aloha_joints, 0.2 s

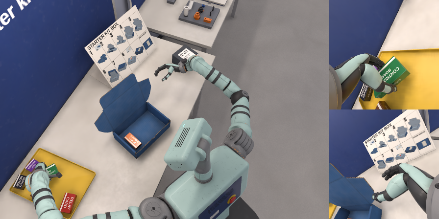R joints 54 63 -17 85 125 -62 67, 643 -237 980, -3 96 -28, 97 -4 -25, 50, tips 13 8 105, 18 71 105, 4 71 105. L joints 101 92 -107 81 121 -35 5, 613 482 857, 2 -1 -100, -99 11 -2, 51, tips 13 -5 105, 18 -68 105, 4 -69 105. Torso joints 145. Base. Camera -58 319 2137, 39 -33 -86, -64 -77 0
[1.771, 1.601, -1.862, 1.416, 2.116, -0.605, 0.094, 0.64, 0.013, -0.005, 0.105, 0.018, -0.068, 0.105, 0.004, -0.069, 0.105, 0.940, 1.095, -0.291, 1.477, 2.183, -1.076, 1.164, 0.62, 0.013, 0.008, 0.105, 0.018, 0.071, 0.105, 0.004, 0.071, 0.105, 0.145, 0.000, 0.000, 0.000]

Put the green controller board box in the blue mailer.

[1.891, 1.655, -1.910, 1.582, 1.905, -0.653, 0.386, 0.45, 0.013, -0.018, 0.104, 0.018, -0.059, 0.104, 0.004, -0.064, 0.104, 0.941, 1.095, -0.292, 1.476, 2.182, -1.076, 1.164, 0.62, 0.013, 0.008, 0.105, 0.018, 0.071, 0.105, 0.004, 0.071, 0.106, 0.145, 0.000, 0.000, 0.000]
